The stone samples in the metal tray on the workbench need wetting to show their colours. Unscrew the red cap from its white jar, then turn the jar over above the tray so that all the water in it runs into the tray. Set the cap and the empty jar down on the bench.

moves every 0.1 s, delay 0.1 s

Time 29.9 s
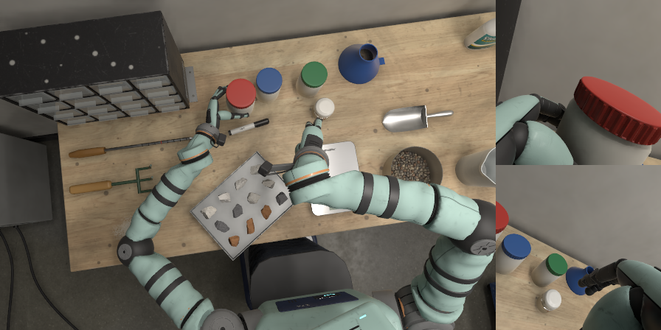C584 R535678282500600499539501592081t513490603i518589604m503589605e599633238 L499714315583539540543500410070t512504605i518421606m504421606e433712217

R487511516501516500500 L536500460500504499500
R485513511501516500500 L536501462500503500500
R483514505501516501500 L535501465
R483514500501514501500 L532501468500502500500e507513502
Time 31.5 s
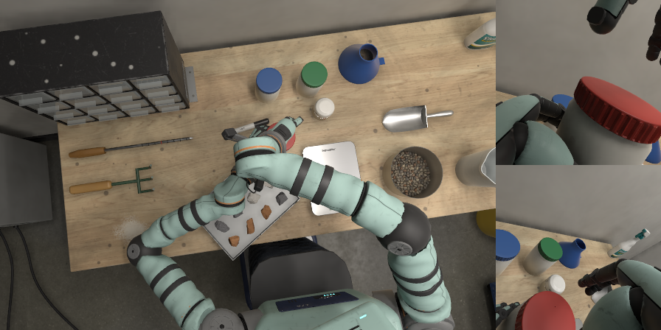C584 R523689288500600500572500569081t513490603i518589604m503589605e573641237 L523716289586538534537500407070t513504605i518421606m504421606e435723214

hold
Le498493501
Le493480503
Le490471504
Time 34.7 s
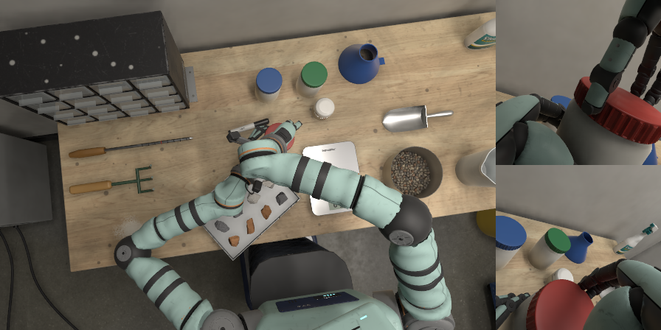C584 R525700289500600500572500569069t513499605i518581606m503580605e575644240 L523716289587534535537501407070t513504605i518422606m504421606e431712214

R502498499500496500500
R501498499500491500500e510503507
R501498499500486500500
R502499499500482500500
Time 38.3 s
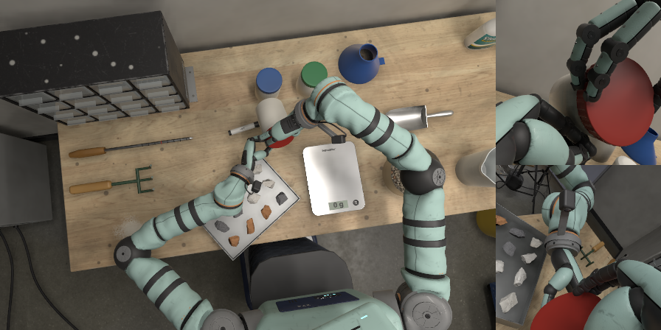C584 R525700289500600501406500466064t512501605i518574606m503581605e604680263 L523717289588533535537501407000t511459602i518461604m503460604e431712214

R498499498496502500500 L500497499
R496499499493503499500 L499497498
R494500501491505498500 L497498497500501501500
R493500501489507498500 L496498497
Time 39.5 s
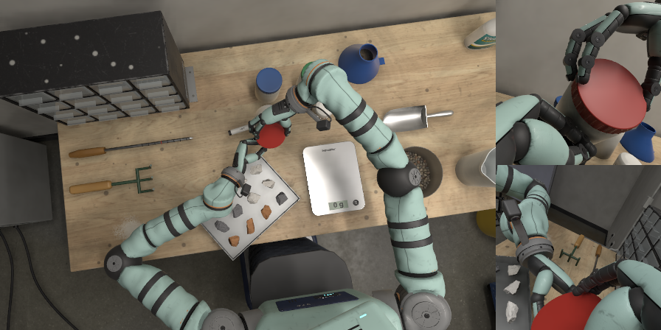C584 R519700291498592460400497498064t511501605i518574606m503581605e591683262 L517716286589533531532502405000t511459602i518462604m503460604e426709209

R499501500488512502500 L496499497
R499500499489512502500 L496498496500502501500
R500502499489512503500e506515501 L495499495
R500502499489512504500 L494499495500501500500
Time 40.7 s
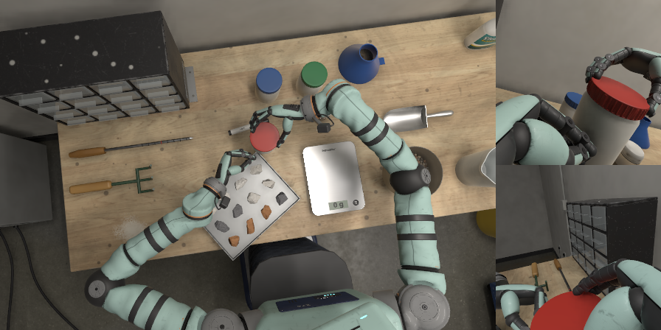C584 R516704290450558435418493557064t512502605i518575606m503582605e611706262 L506718276591533524525501403000t511459602i518462604m503460604e418701194

R503502495492511506500 L490499488500501500500
R502501495494509505500 L493498490500502500500
R501501497497505503500 L497498494
hold
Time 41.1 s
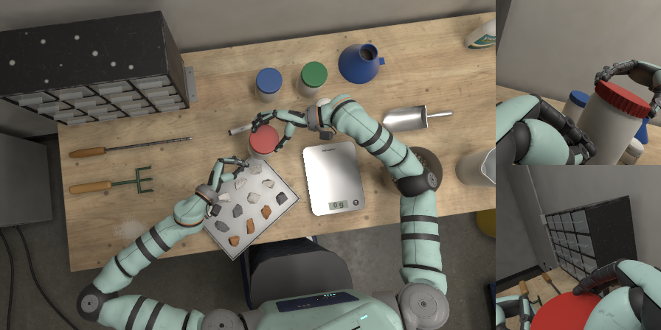C584 R516705289438548438427493568064t512502605i518575606m503582605e617712260 L502718272592533522523501403000t511459602i518462604m503460604e416698188

hold
R501498499 L501499499
hold
Re501497501
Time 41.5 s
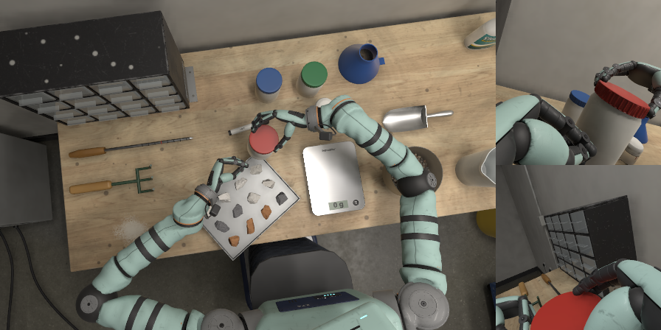C584 R516705289438548438427493568064t512502605i518575606m503582605e617712260 L502718273592533522523501403000t511459602i518462604m503460604e416698188

Re506487503
Re509477504
Re509472503
Re507472502
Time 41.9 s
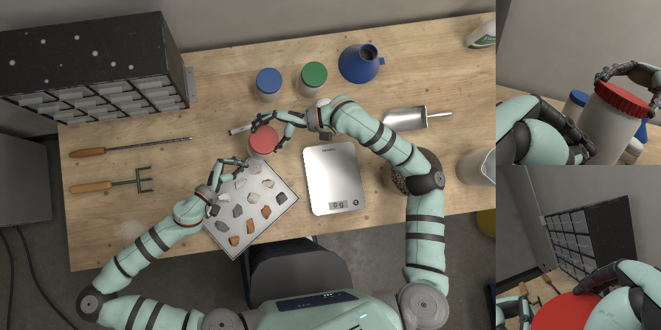C584 R516705289438548438427493568064t512502605i518575606m503582605e619706261 L502718273592533522523501403000t511459602i518462604m503460604e416698188

Re505473502
Re502481501
hold
hold
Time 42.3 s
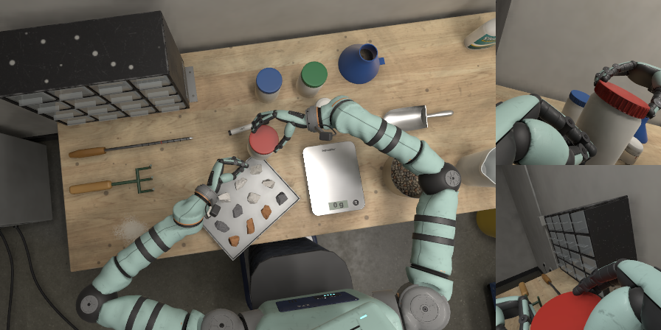C584 R516705289438548438427493568064t512502605i518575606m503582605e622695261 L502718273592533522523501403000t511459602i518462604m503460604e416698188

hold
hold
R509501503501501500500
R519505508501502499500e508513497
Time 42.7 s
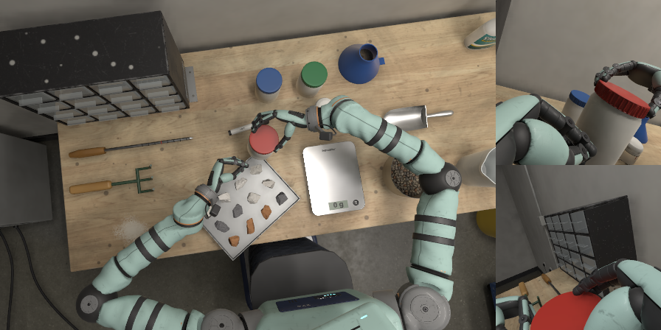C584 R517706290437548439427493568064t512502605i518575606m503582605e623695261 L502718273592533522523501403000t511459602i518462604m503460604e416698188

R530509514501502498500e512520495
R537513519501503498500t503535495m501482499
R538519519502503498500
R533523516502503498500 Lt506477486i498515491m501508496
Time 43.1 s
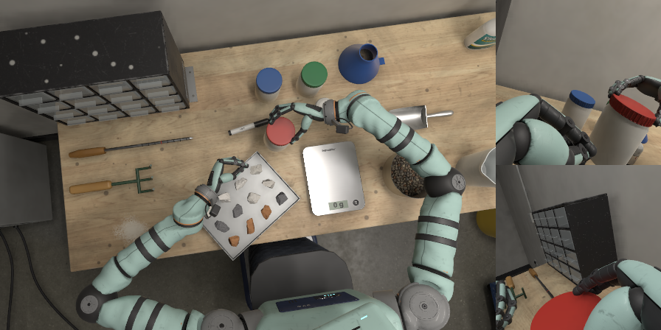C584 R529711297436551442430493571064t513502605i518575606m503581605e628701259 L502718273592533522523501403000t511459602i518462604m503460604e416698188

R523528509 Lt503495498i499499500m500493502
R513531503 Lt501529505i502470504m499464503
R505527500 Lt500557497i501443495m500443495
R501519499500500499500 Lt500557495i502449493m500448491
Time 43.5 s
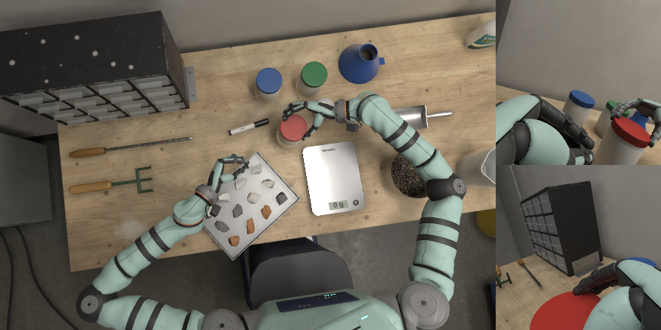C584 R538725301436552444431493572064t514502605i518575606m503581605e633710256 L503718273592533522523501403041t512484607i519433608m503428607e416698188

R501511499 Lt499539489i498469491
R501507499 Lt499519491i498485492m500488494
Lt499508495
R500500498t500527498i499487499m501486500 Lt502503498
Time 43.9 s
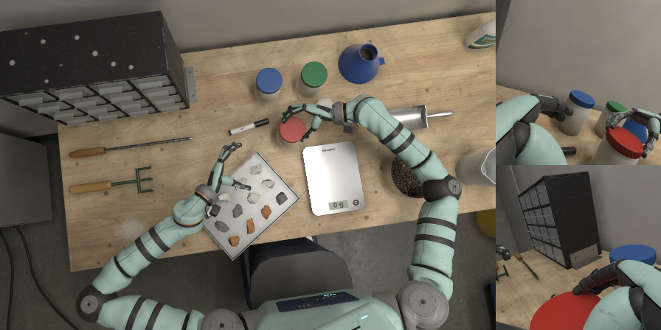C584 R538729301436553444431494572064t514502605i518575606m503581605e633712256 L503718272592533522523501403080t511522597i518400598m504398598e416698188

Rt499509500i499495500m500495500 Li500499499
Rt499499500i499500500m500501500
Rt499499500i500501500m500501500
Rt500499500i500503500m500501500
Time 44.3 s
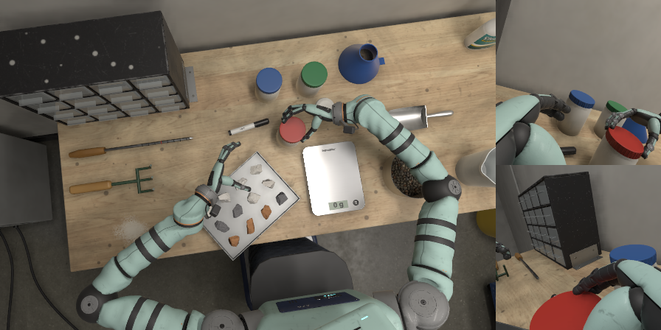C584 R538729301436553444431494572067t514500605i518575606m503583605e633712256 L503718272592533522523501403080t513523596i518398596m504397597e416698188

Rt500498500i499504500m500502500
Rt500495500i499508500m500505500
Rt499491499i499511498m500506500
Ri499512497m500505500
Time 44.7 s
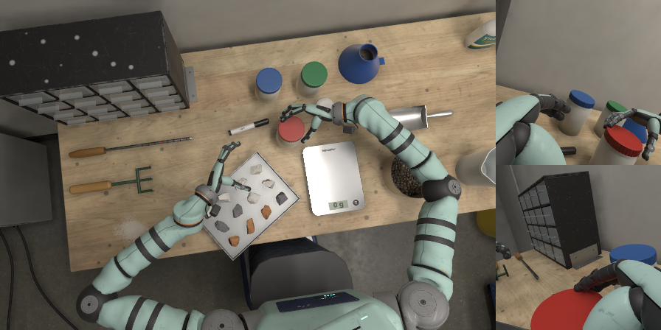C584 R538729301436553444431494572080t514494604i518583606m503590605e633712256 L503718273592533522523501403080t513523596i518398596m504397597e416698188

R501499499i499510496
Ri499509496
hold
Rm500498501
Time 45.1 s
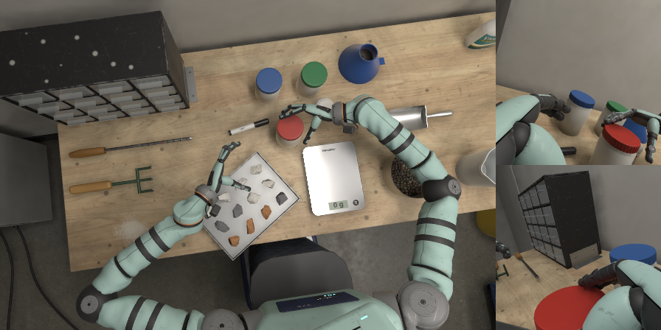C584 R538729301436553444431494572081t513490603i518590604m503593605e633712256 L503718273592533522523501403080t513523596i518398596m504397597e416698188

hold
R500497499m500498500
R500490499500501500500i501500500 L502501502
R501483498500503499500i501499501 L503504505500500501500
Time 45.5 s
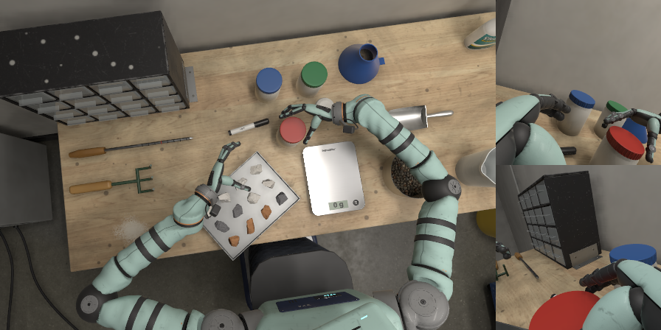C584 R538728301436553444432494573081t513490603i517591604m503590605e633711256 L503719273592533522523501403080t513523596i518398596m504397597e416698189

R501478498499506496500 L505506508
R501477498498511492500 L507508511500500501500
R500481497497517488500 L508510513499501501500
R499487495496522485500e509443499 L508509513499501501500
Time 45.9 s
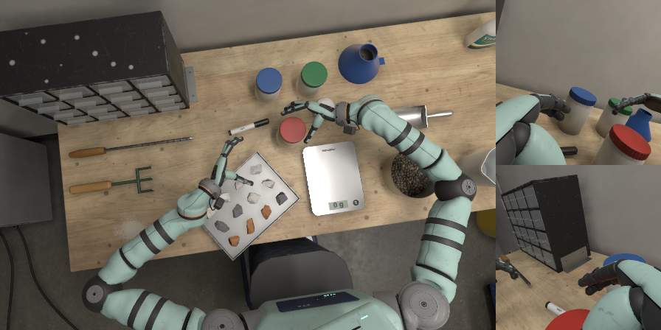C584 R538721301434558451441502581081t513490603i518590604m503590605e636703256 L505722277591534522523501403080t513523596i518398596m504397597e417701193

R499490495496525484500 L507509513500500502500
R499491495496525484500 L507509512500500502500
R498490495496525484500 L507509512
R499491497496525483500 L507510513500500501500
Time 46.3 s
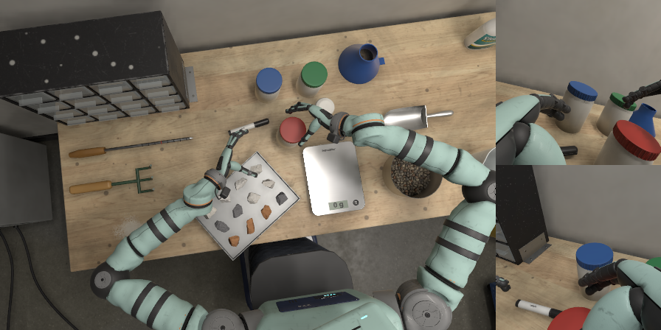C584 R537717299436572474481519596081t513490603i518590604m503590605e636672254 L508728284591536520521501402080t513523596i518398596m504397597e421705201

R498492497496526482500 L507510513
R498492497496526482500 L508509513499500501500
R498495497497525483500 L508509513499501502500
R498498497496525483500 L507508512
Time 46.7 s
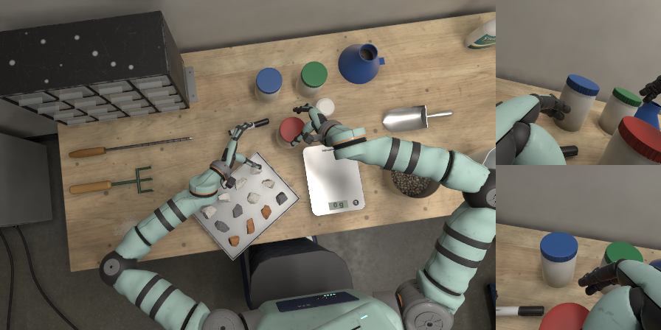C584 R537715299449586491524524594081t513490603i518590604m503590605e622656253 L512733291590538519520500402080t513523596i518398596m504397597e425707208

R498500497496525482500 L506506509500500501500
R498501497496525482500 L504504506
R497502497495525483500 L502502503
R497502497495525483500
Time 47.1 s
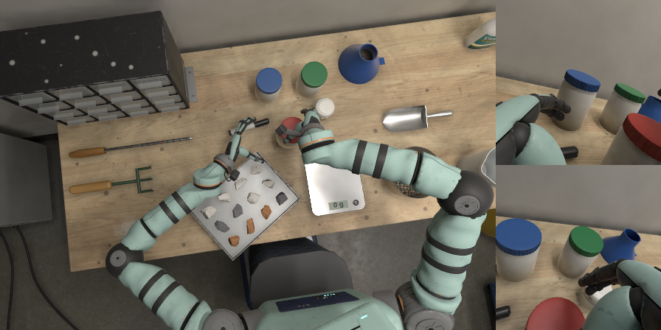C584 R537716299471596501562518576081t513490603i518590604m503590605e601648251 L513735294590539518520500402080t513523596i518398596m504397597e427709211

R497502497495525483500
R497502497496524483500
R498503497496520486500
R498502497497515490500
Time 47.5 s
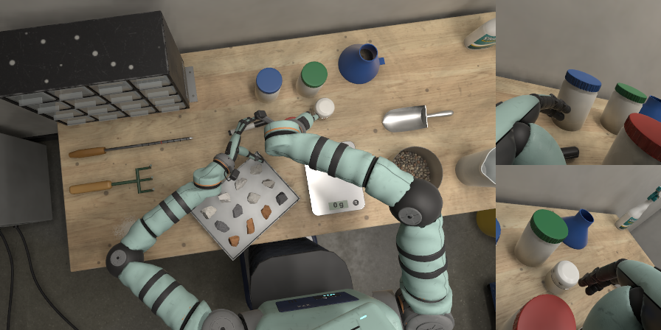C584 R537717299495600502587504548081t513490603i518590604m503590605e579651247 L513735294590539519520500402080t513523596i518398596m504397597e427709211

R499501498498508494500
hold
hold
hold
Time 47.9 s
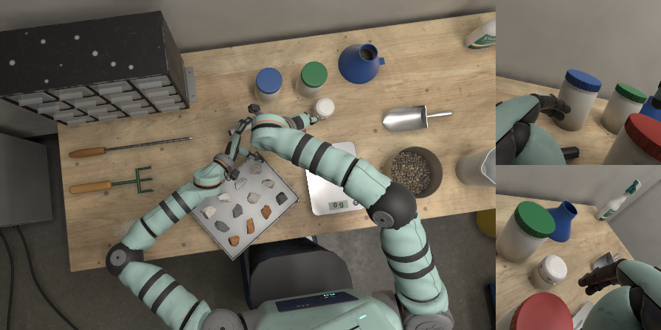C584 R536717299501600500591499542081t513490603i518590604m503590605e574654246 L513735294590539519520500402080t513523596i518398596m504397597e427709211

hold
hold
L514504501t500498501i500499500
R502500499 L528510504t500494503i500503502m500502501e517517517
R504508499 L537514506t500499501i500502501
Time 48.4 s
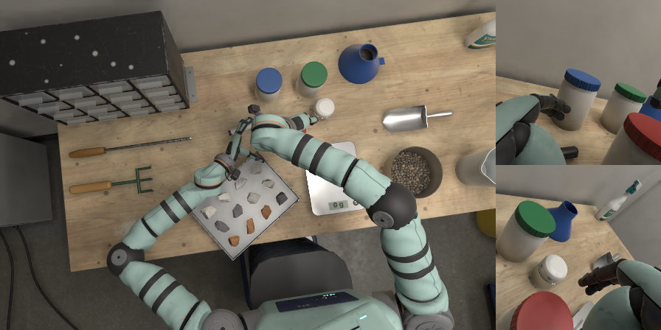C584 R536717299501600500591499542081t513490603i518590604m503590605e573654246 L515736294590539519520500402080t513523596i518398596m504397597e429711212

R505516500 L540515507t500497502i500503502
R505518500 L536513506t500490504i500507503m500504501
R503517499 L530509505t500501499i501500500m500501500
R501514499 L523505503t500496501i500503501m500503501
